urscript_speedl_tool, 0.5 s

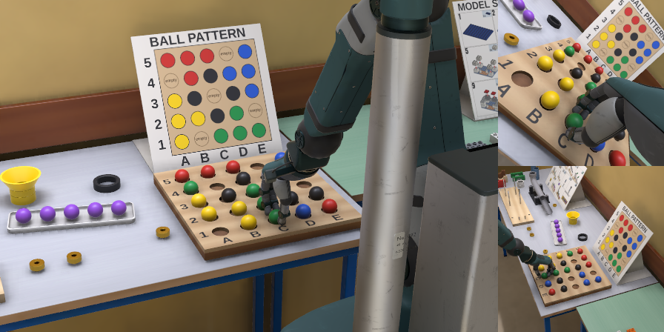R 60 767 1353, -1 100 2, -41 -2 91, 24, tips 15 27 124, 24 66 126, 7 66 125. Base. Camera 1570, 0 44 90, 100 -1 0

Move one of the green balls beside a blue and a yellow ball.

speedl(in_tool([0.000, 0.000, 0.000, 0.00, 0.00, 0.00]), a=5)
rq_move(179)
set_thumb([-0.002, -0.020, 0.003])
set_index([0.002, 0.013, 0.002])
set_middle([0.000, 0.013, 0.002])
set_base([0.000, 0.000, 0.000])
